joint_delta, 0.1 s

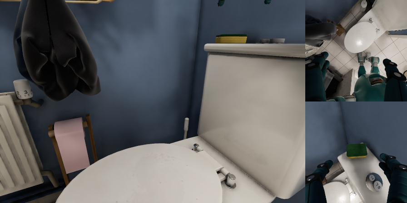R joints 116 25 -20 68 27 -98 112, 766 -46 918, 66 10 -74, 21 -98 6, 113, tips 0 -66 145, 12 65 147, -12 64 147. L joints 154 78 -70 103 -55 115 -21, 435 202 1000, 0 0 -100, 0 -100 0, 126, tips 0 75 145, 12 -74 147, -12 -74 147. Torso joints 229. Camera 170 32 792, 87 32 -37, 35 -94 0

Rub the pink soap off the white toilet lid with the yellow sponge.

done
